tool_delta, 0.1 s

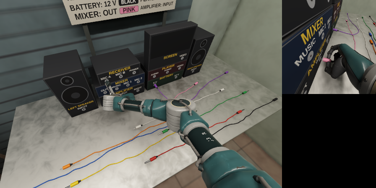R -93 627 514, -21 85 48, 91 0 40, 2, tips 18 34 107, 24 57 109, 6 45 63, -10 43 55, -22 42 51. Base. Camera 650, 0 74 67, 100 0 0

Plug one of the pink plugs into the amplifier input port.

R501498500500500500498t502515491i498484489m500500500r500500500l501499501 B500500500
